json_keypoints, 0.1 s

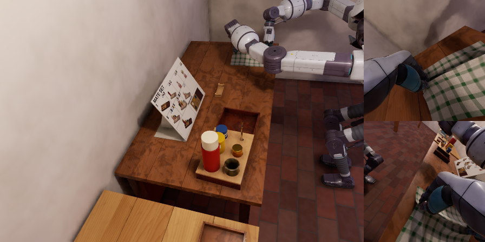R 623 -293 66, 1 0 -100, 5 100 0, 0, tips 21 47 154, 31 63 155, 6 61 155. L 849 -304 65, 0 0 -100, -9 100 0, 0, tips 20 -49 154, 31 -63 155, 6 -58 153. Base. Camera 572 1423 1027, 31 -66 -69, -94 -31 -13
{"right": {"points": [622.4, -292.7, 186.0, 622.8, -302.8, 66.0, 623.7, -282.8, 66.0], "thumb": [21.2, 47.3, 153.8], "index": [31.1, 63.1, 155.1], "middle": [6.2, 60.5, 154.5]}, "left": {"points": [848.6, -303.8, 185.2, 848.1, -293.9, 65.2, 849.9, -313.8, 65.2], "thumb": [20.4, -49.1, 153.7], "index": [31.3, -62.9, 155.1], "middle": [6.0, -57.7, 153.1]}, "base": [0.0, 0.0, 0.000]}

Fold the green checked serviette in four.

{"right": {"points": [622.7, -292.7, 196.0, 622.7, -303.0, 76.0, 623.7, -282.5, 76.0], "thumb": [24.9, 80.4, 140.0], "index": [28.1, 40.0, 144.4], "middle": [6.9, 50.6, 148.8]}, "left": {"points": [849.0, -304.9, 195.2, 848.2, -294.8, 75.2, 850.0, -314.7, 75.2], "thumb": [25.7, -81.0, 140.3], "index": [27.9, -39.7, 145.0], "middle": [6.8, -50.6, 149.2]}, "base": [0.0, 0.1, 0.000]}
